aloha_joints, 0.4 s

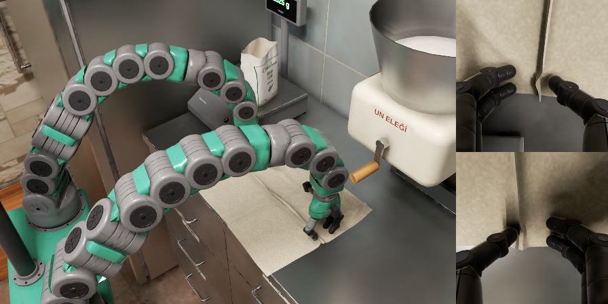R joints 12 16 -6 13 9 26 -16, 733 -254 921, 1 0 -100, 98 21 1, 32, tips 0 -25 145, 12 24 147, -12 24 147. L joints -25 13 10 17 -17 24 29, 660 80 921, 1 0 -100, -98 -21 -1, 35, tips 0 27 145, 12 -26 146, -12 -26 146. Camera 243 -952 1966, 24 71 -66, 92 -38 -6
[-0.431, 0.222, 0.180, 0.304, -0.301, 0.411, 0.511, 0.28, 0.000, 0.027, 0.145, 0.012, -0.026, 0.146, -0.012, -0.026, 0.146, 0.213, 0.282, -0.112, 0.223, 0.153, 0.460, -0.279, 0.25, 0.000, -0.025, 0.145, 0.012, 0.024, 0.147, -0.012, 0.024, 0.147]

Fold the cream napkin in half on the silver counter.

[-0.432, 0.227, 0.182, 0.296, -0.299, 0.416, 0.499, 0.28, 0.000, 0.027, 0.145, 0.012, -0.026, 0.146, -0.012, -0.027, 0.147, 0.213, 0.285, -0.113, 0.218, 0.153, 0.463, -0.275, 0.26, 0.000, -0.025, 0.146, 0.012, 0.024, 0.147, -0.012, 0.024, 0.147]
